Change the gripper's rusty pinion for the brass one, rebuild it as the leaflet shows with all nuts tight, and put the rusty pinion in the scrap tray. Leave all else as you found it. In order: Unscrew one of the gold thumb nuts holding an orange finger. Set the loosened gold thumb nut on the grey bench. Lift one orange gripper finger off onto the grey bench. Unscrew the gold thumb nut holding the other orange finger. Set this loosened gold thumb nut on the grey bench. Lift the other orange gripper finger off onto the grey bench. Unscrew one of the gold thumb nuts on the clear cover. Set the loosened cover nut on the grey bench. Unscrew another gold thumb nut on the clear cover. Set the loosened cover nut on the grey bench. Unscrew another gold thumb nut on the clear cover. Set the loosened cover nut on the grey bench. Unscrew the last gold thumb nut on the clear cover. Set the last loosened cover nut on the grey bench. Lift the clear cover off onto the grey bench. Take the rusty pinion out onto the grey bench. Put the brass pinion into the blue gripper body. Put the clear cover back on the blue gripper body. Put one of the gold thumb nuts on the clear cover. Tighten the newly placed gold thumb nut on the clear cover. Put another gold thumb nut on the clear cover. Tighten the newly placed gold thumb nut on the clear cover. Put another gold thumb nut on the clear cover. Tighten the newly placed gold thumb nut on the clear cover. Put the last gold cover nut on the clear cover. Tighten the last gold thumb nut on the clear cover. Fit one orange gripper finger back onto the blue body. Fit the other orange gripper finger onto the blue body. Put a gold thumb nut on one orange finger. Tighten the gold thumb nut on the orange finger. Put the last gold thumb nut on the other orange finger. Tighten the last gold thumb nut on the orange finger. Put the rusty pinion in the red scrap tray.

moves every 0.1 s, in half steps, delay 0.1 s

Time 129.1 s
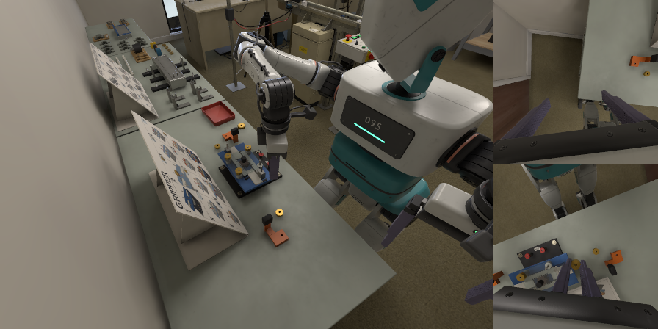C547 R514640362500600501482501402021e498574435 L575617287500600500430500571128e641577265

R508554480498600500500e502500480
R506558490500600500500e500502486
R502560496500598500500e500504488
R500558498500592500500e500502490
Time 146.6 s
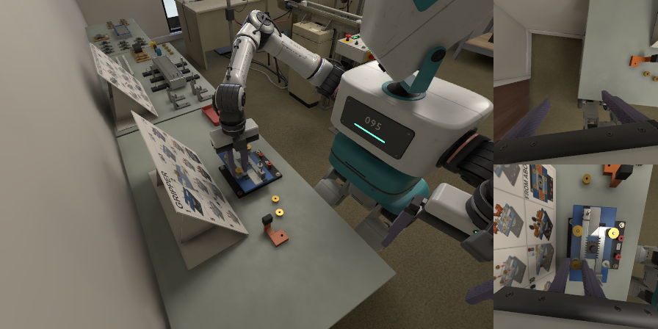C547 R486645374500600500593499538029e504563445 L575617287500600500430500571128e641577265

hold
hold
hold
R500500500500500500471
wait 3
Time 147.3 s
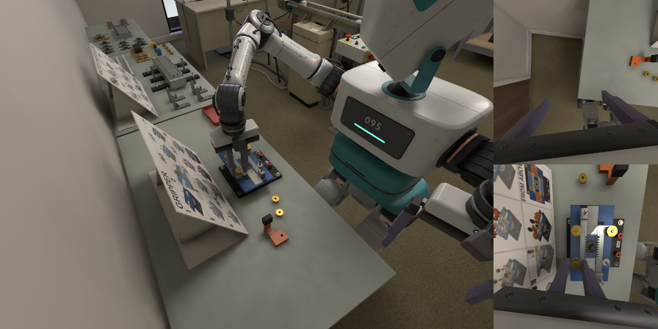C547 R486645374500600500593499538023e504563445 L575617287500600500430500571128e641577265

hold
hold
R500500500500476500500
R500500500500432500500
R500500500500402500500e490518508
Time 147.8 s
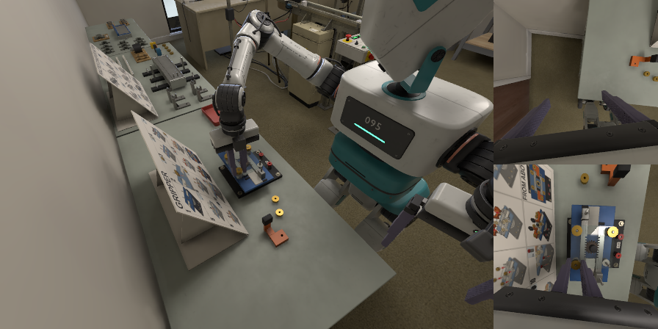C547 R486645374500600500586500550022e503565446 L575617287500600500430500571128e641577265

R500500500498394500500
R500500500500392500500
R500500500500392500500e490518504
R500500500500392500500
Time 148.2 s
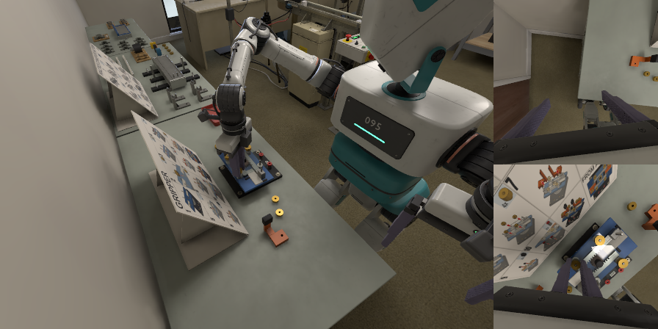C547 R486645374500600500523500597022e501570447 L575617287500600500430500571128e641577265

R502500500500392500500
R502500500500392500500e492518504
R502500500500392500500
R502500500500392500500e494514502
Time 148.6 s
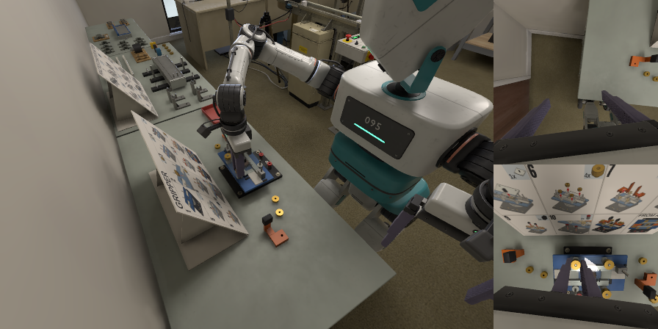C547 R486645374500600500445500583022e499574448 L575617287500600500430500571128e641577265

R500500502500392498500
R500500502500392498500
R500500502500392500500e494514502
R500500500500392500500
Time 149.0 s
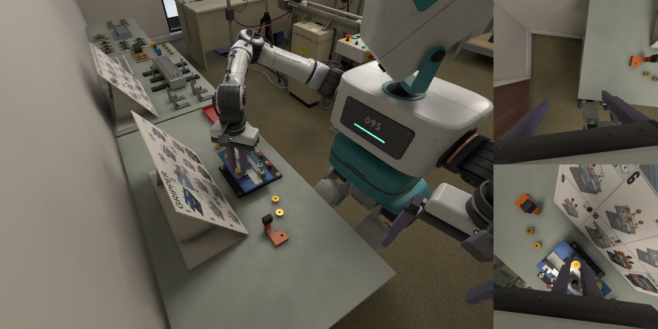C547 R486645374500600500401500517022e497578448 L575617287500600500430500571128e641577265

R500500500500392500500
R500500502500392500500e496512502
R500500502500392500500
R500500502500394500500
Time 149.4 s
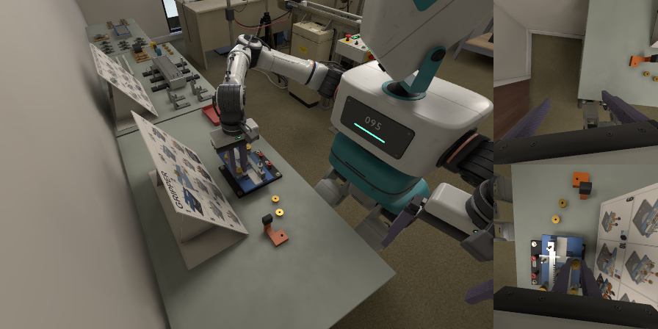C547 R486645374500600500421500439022e496581448 L575617287500600500430500571128e641577265

R500500500500392500500e496512500
R500500500500392500500
R502500500500392500500e498508500
R502500500500392500500
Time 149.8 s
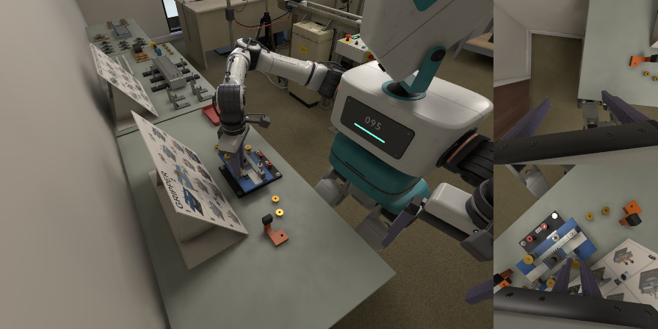C547 R486645374500600500490500401022e495583448 L575617287500600500430500571128e641577265

R502500500500392500500
R502500500500392500500e496512500
R502500502500392498500
R502500502500416498510e498506500
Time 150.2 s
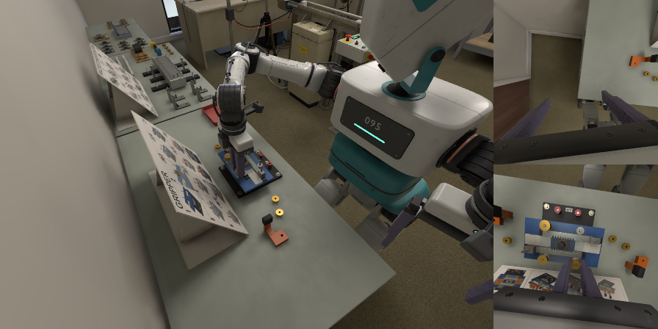C547 R486645374500600500566500425021e494586448 L575617287500600500430500571128e641577265

R502500502500460500507
R502500502500490500500
R500500500
R498500498500528498500
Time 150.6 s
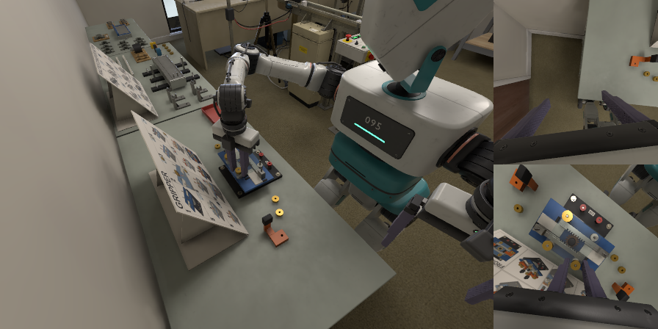C547 R486645374500600500584500446031e494586448 L575617287500600500430500571128e641577265

R500500498500574500500
R500500500500606500500e504486500
R500500500500616500500
R500500500500618500500e504486498
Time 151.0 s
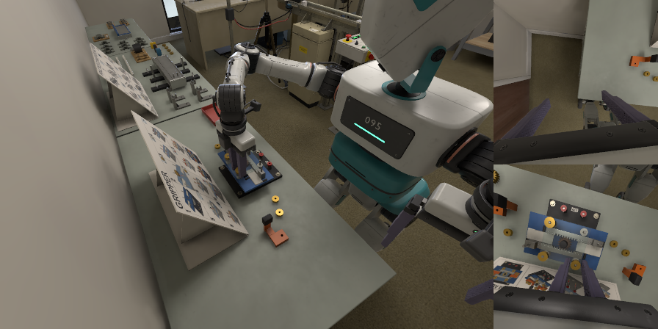C547 R486645374500600500540500408028e495584448 L575617287500600500430500571128e641577265

R500500500500616500500
R500500500500616500500e506482500
R500500500500618500500
R500498500500618500500
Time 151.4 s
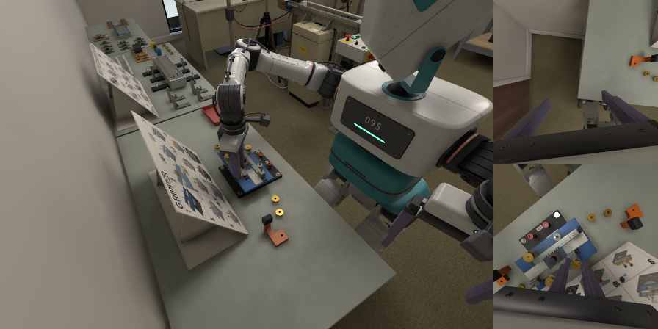C547 R486645374500600500445500417028e496581448 L575617287500600500430500571128e641577265

R500500500500616500500e504486498
R500500500500616500500
R502500500500618500500e506482498
R500500500500618498500
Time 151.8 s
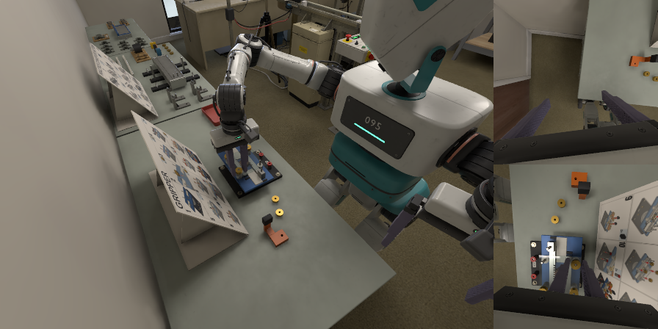C547 R486645374500600500402500479028e497578448 L575617287500600500430500571128e641577265

R498500500500616500500e508482496
R500500500500616500500
R502500500500616500500e508480498
R500500500500618500500
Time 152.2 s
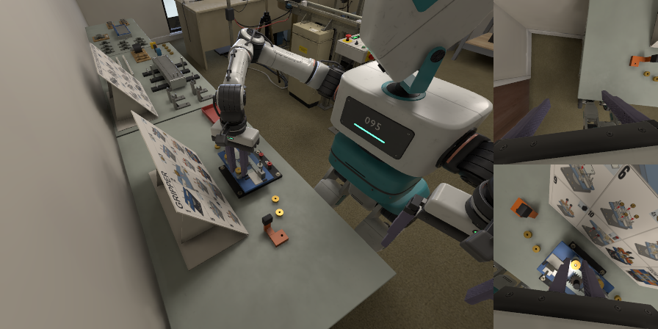C547 R486645374500600500422500563028e499574448 L575617287500600500430500571128e641577265

R500500500500618498500e508480496
R500500500500616498500
R500500500500616500500
R500500500500618500500e512478496
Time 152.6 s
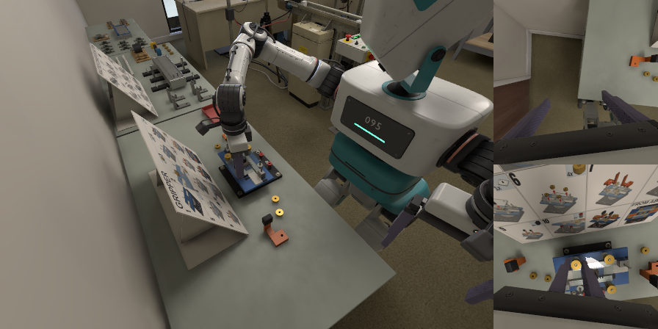C547 R486645374500600500500500600028e500570447 L575617287500600500430500571128e641577265

R500500500500618500500
R500498500500616500500e514474494
R500500500500616500500
R500500500500590500500
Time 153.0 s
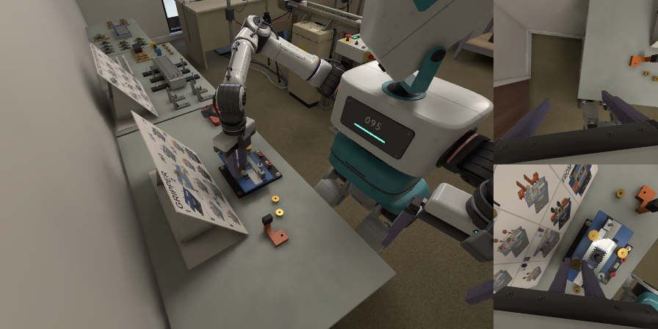C547 R486645374500600500577500563028e503565446 L575617287500600500430500571128e641577265

R500500500500544500500
hold
hold
R500500500500498500472
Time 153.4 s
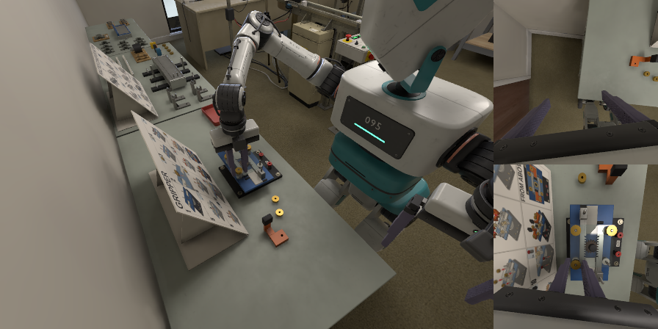C547 R486645374500600500593500537028e504564445 L575617287500600500430500571128e641577265

hold
hold
hold
hold
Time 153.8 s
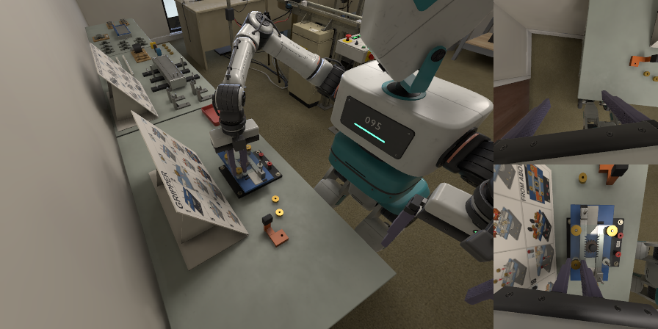C547 R486645374500600500593500538022e504564445 L575617287500600500430500571128e641577265

hold
R500500502500492500500
R500500502500454500500e498504502
R500500502500414500500
R500500500500396500500
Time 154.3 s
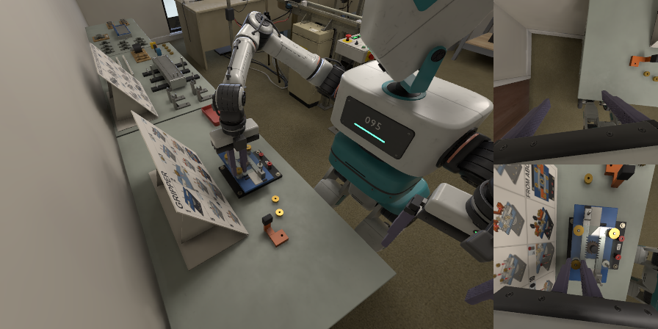C547 R486645374500600500581500558022e503566446 L575617287500600500430500571128e641577265

R500500500500394500500e490520506
R500500500500392500500
R500500500500392500500
R500500500500392500500e490518506
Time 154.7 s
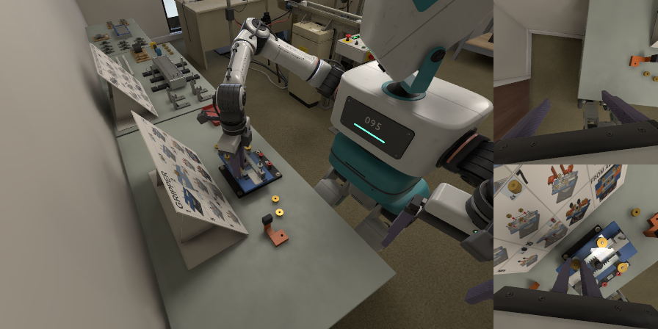C547 R486645374500600500513500599022e500571447 L575617287500600500430500571128e641577265

R500500500500392500500
R500500500500392500500e494516504
R500500500500392500500
R500500500500392500500e494516504
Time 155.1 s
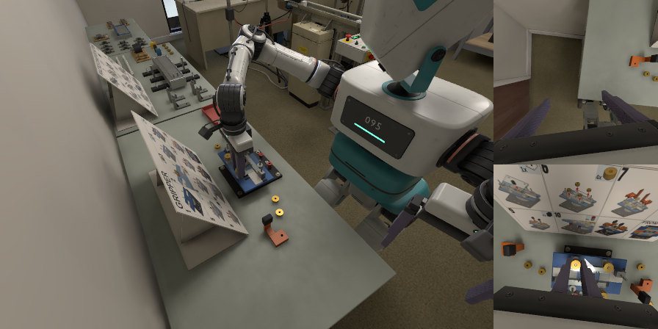C547 R486645374500600500437500577022e498575448 L575617287500600500430500571128e641578265

R500500500500392498500
R500500500500392500500e494514502
R500500500500392500500
R500500500500392500500
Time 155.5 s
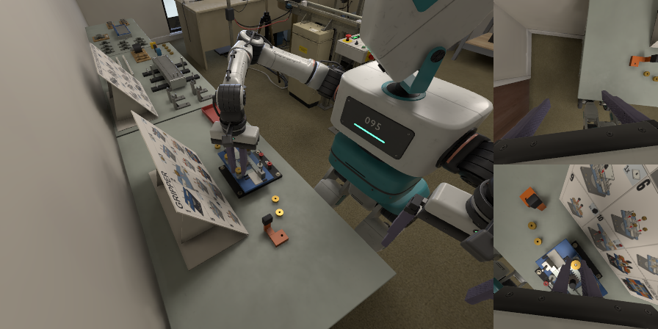C547 R486645374500600500400500507022e497578448 L575617287500600500430500571128e641577265

R500500500500392500500e496512502
R500500500500392498500
R500500500500392498500
R500500500500392500500e496510502
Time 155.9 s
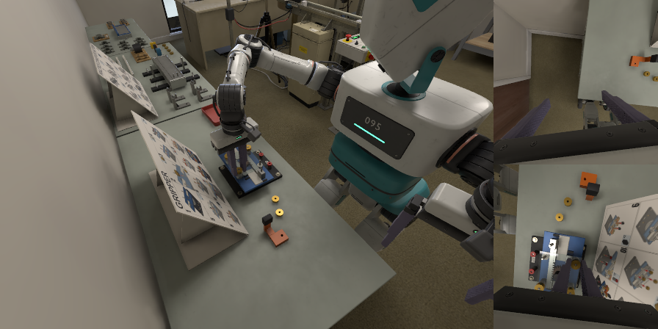C547 R486645374500600500427500432022e496582448 L575617287500600500430500571128e641578265

R500500500500392500500
R500500500500392500500
R502500500500392500500e498510502
R502500500500392500500
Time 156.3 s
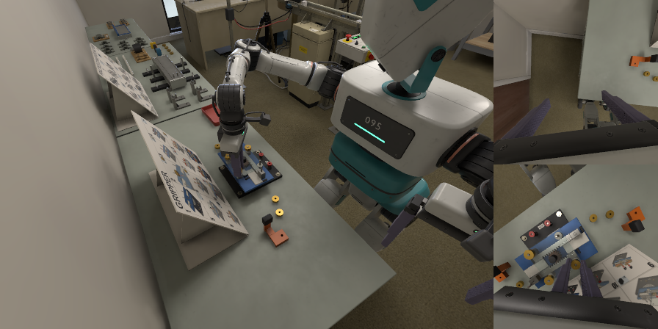C547 R486645374500600500510500401022e495584448 L575617287500600500430500571128e641577265

R502500500500392500500
R500500502500392498500e496512500
R500500502500400498510
R500500502500438500507
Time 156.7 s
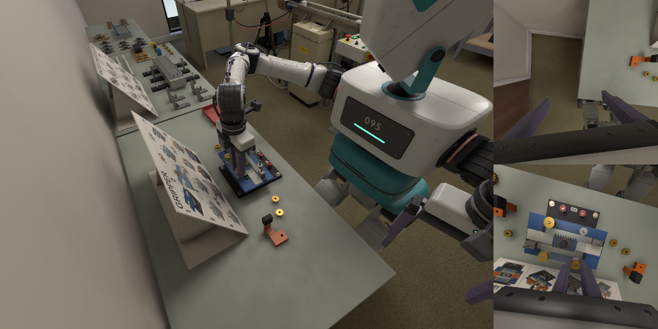C547 R486645374500600500573500431022e494587448 L575617287500600500430500571128e641577265

R500500502500478500500
hold
R502500498500508500500
R500500498500550500500e504488502
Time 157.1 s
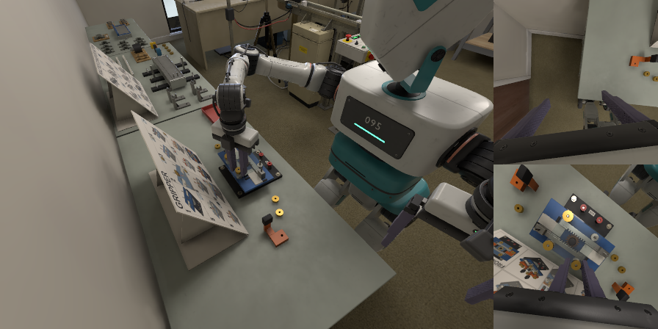C547 R486645374500600500584500445029e494587448 L575617287500600500430500571128e641577265

R500500500500594500500
R500500500500614500500
R500500500500616500500e504486500
R500500500500616500500
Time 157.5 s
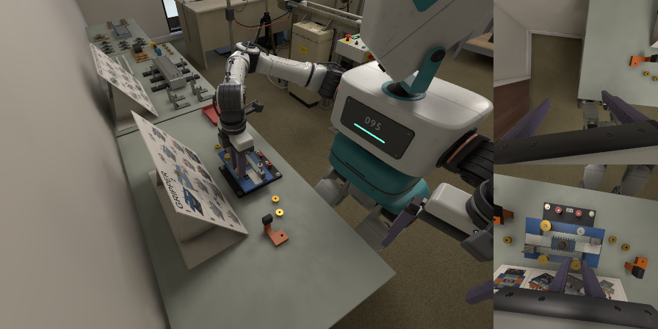C547 R486645374500600500530500405029e495584448 L575617287500600500430500571128e641577265

R500498500500616500500
R500500500500616500500e504486500
R500500500500618500500
R502500500500618500500e506482500
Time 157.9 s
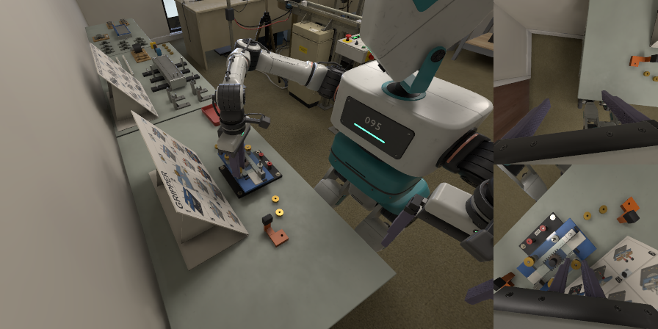C547 R486645374500600500445500416029e496581448 L575617287500600500430500571128e641577265

R500502500500616500500
R500500500500616500500e506482498
R500500500500616500500
R500498500500616500500
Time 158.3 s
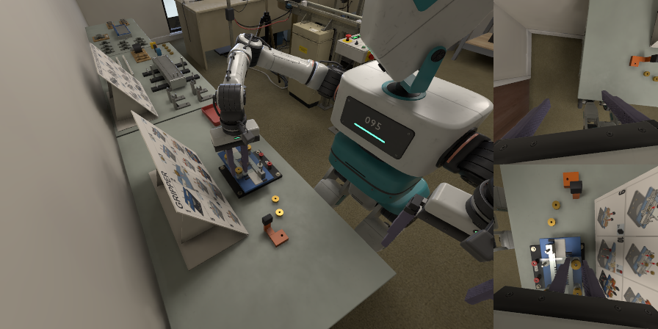C547 R486645374500600500400500501029e497578448 L575617287500600500430500571128e641577265

R500500500500616498500e508482498
R500500500500616500500
R500498500500618500500
R500500500500618500500e508480496
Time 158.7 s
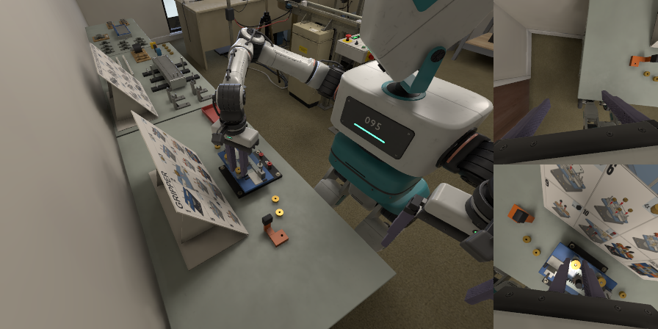C547 R486645374500600500437500578029e499574448 L575617287500600500430500571128e641577265

R498500500500616500500
R500500500500616500500e510478496
R500500500500616500500
R500500500500616500500e512478496
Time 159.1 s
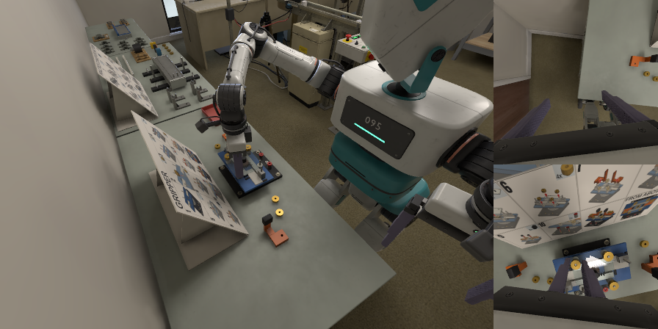C547 R486645374500600500520500598029e501570447 L575617287500600500430500571128e641577265

R500500500500616500500
R500500500500616500500e514476496
R500500500500608500500
R500498500500568500500
